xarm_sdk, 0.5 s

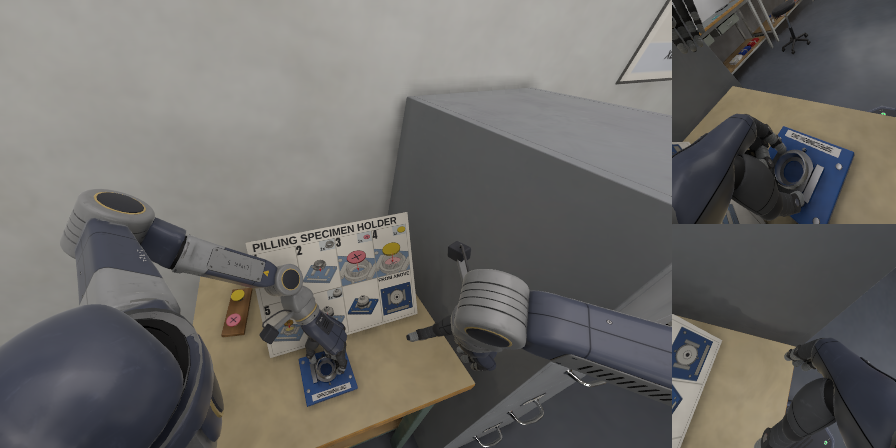R 408 -18 182, 2 46 -89, 52 -76 -39, 96, tips 15 -12 123, 21 106 124, 4 106 125, -13 107 122, -28 104 102. L 317 183 31, -18 -4 -98, -15 99 -2, 34, tips 14 -12 124, 15 -79 125, 6 -44 73, -10 -40 64, -22 -39 59. Base. Camera 109 43 653, 69 38 -62, 48 -88 0
right.set_servo_cartesian([407.9, -17.6, 182.5, -156.2, -14.6, 27.9])
right.set_gripper_position(850)
right.move_thumb(15.0, -12.0, 123.1)
right.move_index(21.1, 105.7, 124.2)
right.move_middle(4.0, 106.2, 125.3)
right.move_ring(-12.5, 106.7, 121.6)
right.move_little(-28.1, 104.4, 102.2)
left.set_servo_cartesian([316.6, 183.3, 30.5, -179.1, -10.7, -171.4])
left.set_gripper_position(300)
left.move_thumb(13.5, -12.4, 124.4)
left.move_index(14.9, -79.0, 125.3)
left.move_middle(6.2, -43.6, 73.5)
left.move_ring(-10.1, -40.2, 64.4)
left.move_little(-21.7, -39.4, 58.6)
base.move(0.0, 0.0, 0.0)

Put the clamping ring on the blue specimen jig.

right.set_servo_cartesian([407.9, -17.7, 182.5, -156.2, -14.6, 27.9])
left.set_servo_cartesian([316.3, 183.2, 32.1, -179.1, -10.7, -171.4])
left.set_gripper_position(329)
left.move_thumb(17.1, -10.1, 124.3)
left.move_index(15.3, -82.6, 125.2)
left.move_middle(6.2, -43.6, 74.5)
left.move_ring(-10.1, -40.6, 65.3)
left.move_little(-20.7, -39.4, 59.6)
base.move(0.1, 0.0, 0.0)
